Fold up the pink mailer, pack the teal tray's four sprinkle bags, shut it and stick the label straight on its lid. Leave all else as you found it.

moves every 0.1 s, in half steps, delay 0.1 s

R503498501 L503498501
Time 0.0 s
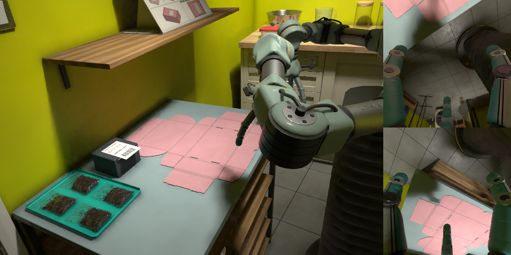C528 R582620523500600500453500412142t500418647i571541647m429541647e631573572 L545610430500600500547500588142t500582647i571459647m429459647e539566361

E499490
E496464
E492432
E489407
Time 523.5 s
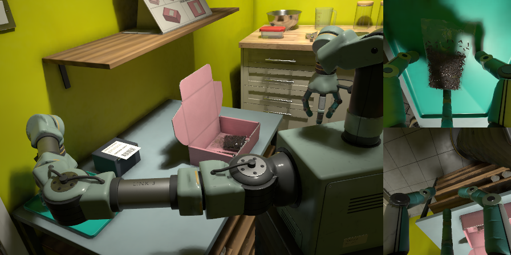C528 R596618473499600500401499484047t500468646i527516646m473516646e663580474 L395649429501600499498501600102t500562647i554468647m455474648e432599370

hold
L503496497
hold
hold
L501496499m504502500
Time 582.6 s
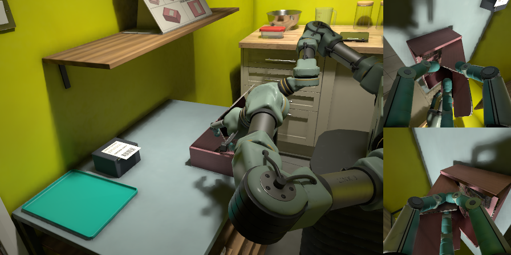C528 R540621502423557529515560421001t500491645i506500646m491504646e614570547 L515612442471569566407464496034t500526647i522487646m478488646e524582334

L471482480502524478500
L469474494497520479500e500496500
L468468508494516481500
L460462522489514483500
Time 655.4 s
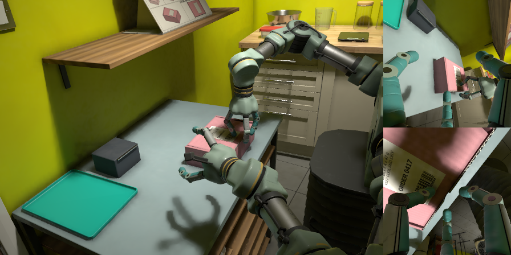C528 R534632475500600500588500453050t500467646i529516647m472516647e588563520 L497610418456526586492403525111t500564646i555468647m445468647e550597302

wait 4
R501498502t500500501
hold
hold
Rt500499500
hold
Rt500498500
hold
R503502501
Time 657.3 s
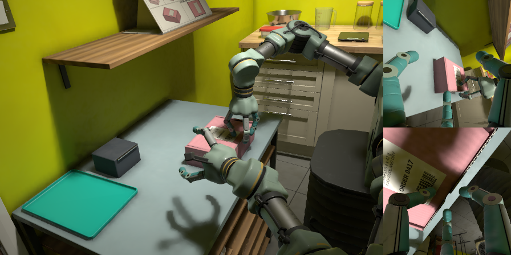C528 R534632475499600500588501453049t500468646i529516647m472516647e588563520 L497610418456525586492403525111t500564646i555468647m445468647e550597302

R505474502
R505460502
R506454506t500501500
R506456511
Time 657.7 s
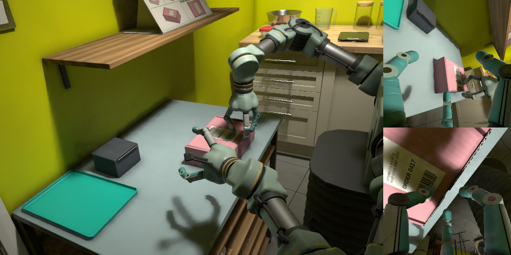C528 R535628475500600500588500453051t500465647i529516647m472516647e589561520 L497610418456526586492403525111t500564646i555468647m445468647e550597302

R506458515
R508462519
R510466518
R509474513
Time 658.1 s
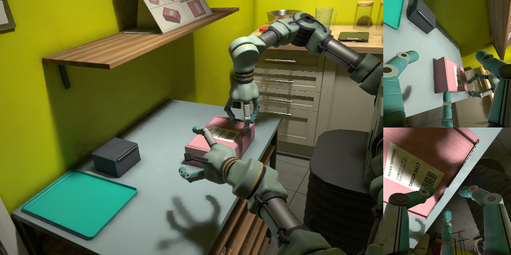C528 R535620478500600500588500453050t500466647i529516647m472516646e592556520 L497610418456525586492403525111t500564646i555468647m445468647e550597302

R508484507
hold
hold
hold
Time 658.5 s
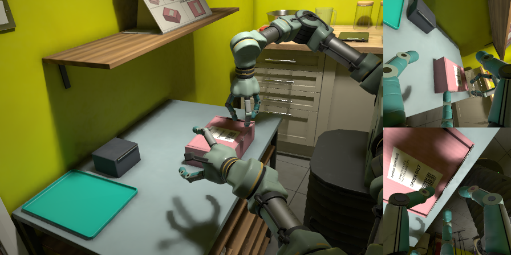C528 R536618479500600500588500453050t500466647i529516647m472516646e593555520 L497610418456526586492403525111t500564646i555468647m445468647e550597302

R512486509501500502500t500497500i503502500m496502500
R523474522502498504500t500488500i511506500m489506500
R535458540504496507500t500481500i518510500m482510500
R546452555504494507500t500476500i522513500m478513500
R552450563503492510500t500474500i523514500m477514500
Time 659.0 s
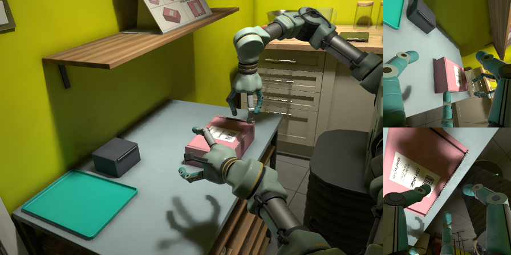C528 R539615482498600501589502454072t500455647i538522647m462522647e597553523 L497610418456526586492403525111t500564646i555468647m445468647e550597302

R555458563503492510500t500482499
R552468563505492509500i509505499m491505499
R553474564505492509500
R551478565505492509500
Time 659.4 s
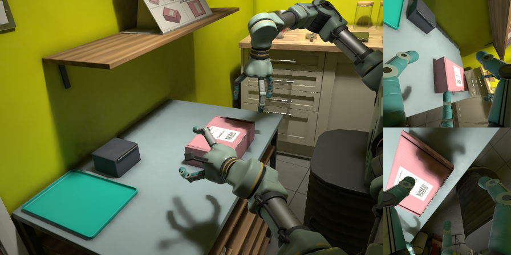C528 R548607493492600503591509459123t500430647i560535647m440535647e611549532 L497610418456525586492403525111t500564646i555468647m445468647e550597302

R550478566503492510500
R553482569503494510500
R556488570503494510500
R555490572505492509500
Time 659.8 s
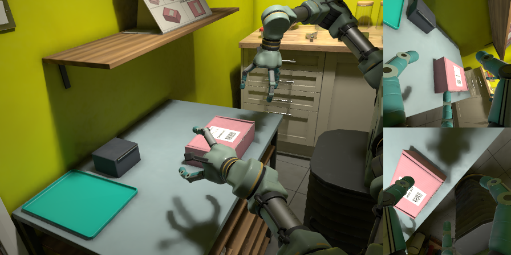C528 R558603507485599505592516464126t500429646i561535647m439535646e629550542 L497610418456525586492403525111t500564646i555468647m445468647e550597302

R554492575505492509500
R556490579505492509500
R558492578505494509500
R554494566504494507500
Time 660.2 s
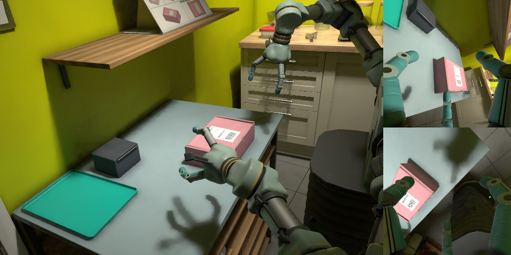C528 R567602521479597507592522469126t500429646i561535647m439535646e645554549 L497610418456525586492403525111t500564646i555468647m445468647e550597302

R544498551503496505500
R527498529
hold
hold
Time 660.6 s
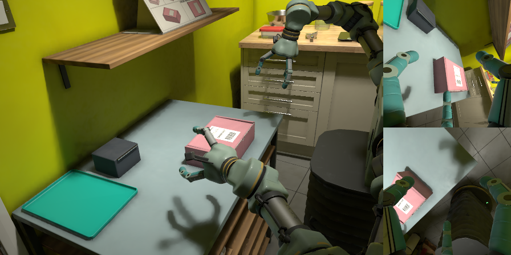C528 R574602529475597507592526471126t500429646i561535647m439535646e653558552 L497610418456526586492403525111t500564646i555468647m445468647e550597302

hold
hold
hold
hold
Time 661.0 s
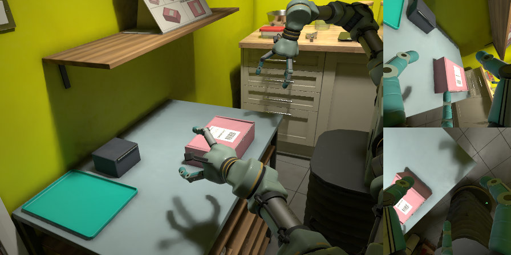C528 R574602529476597508592525471126t500429646i561535647m439535646e652558551 L497610418456526586492403525111t500564646i555468647m445468647e550597302

hold
hold
hold
hold
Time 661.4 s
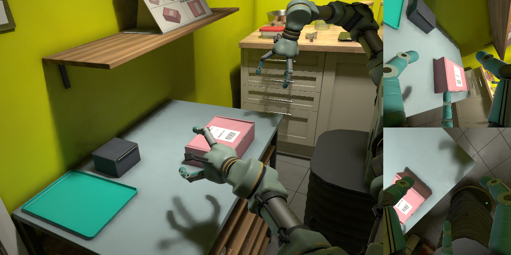C528 R574602529476597508592525471126t500429646i561535647m439535646e652557551 L497610418456526586492403525111t500564646i555468647m445468647e550597302

hold
hold
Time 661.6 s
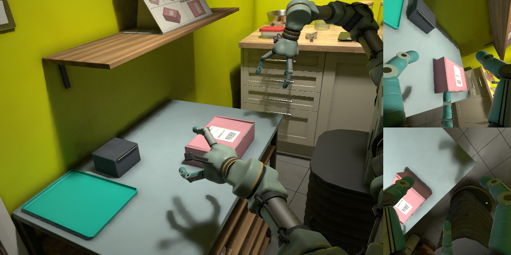C528 R574602529476597508592525471126t500429646i561535647m439535646e652557551 L497610418456526586492403525111t500564646i555468647m445468647e550597302

hold
hold
hold
hold
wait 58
done
